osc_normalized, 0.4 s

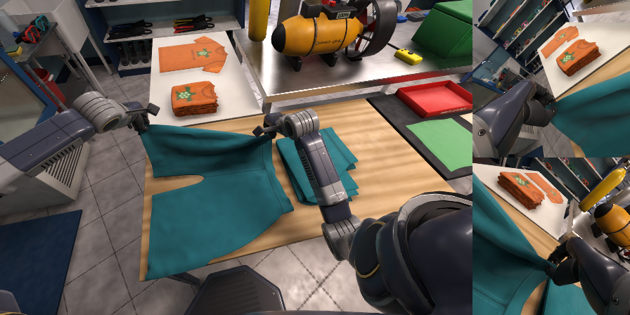R 565 -247 902, 13 0 -99, 99 0 13, 2, tips 17 42 123, 20 59 126, 3 58 125, -13 52 122, -27 54 110. L 631 175 975, 14 0 -99, -99 3 -14, 0, tips 17 -46 121, 22 -59 126, 4 -54 124, -13 -50 122, -27 -52 109. Base. Camera 116 -26 1441, 57 -12 -81, -22 -98 0

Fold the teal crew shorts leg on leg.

[-0.166, -0.004, 0.071, 0.009, -0.108, 0.009, 1.00, 0.000, 0.000, 0.000, 0.000, 0.000, 0.000, 0.000, 0.000, 0.000, 0.000, 0.000, 0.000, 0.000, 0.000, 0.000, -0.307, 0.006, 0.128, 0.004, -0.100, 0.004, 0.99, 0.000, 0.000, 0.000, 0.000, 0.000, 0.000, 0.000, 0.000, 0.000, 0.000, 0.000, 0.000, 0.000, 0.000, 0.000, 0.000, 0.000, 0.000]
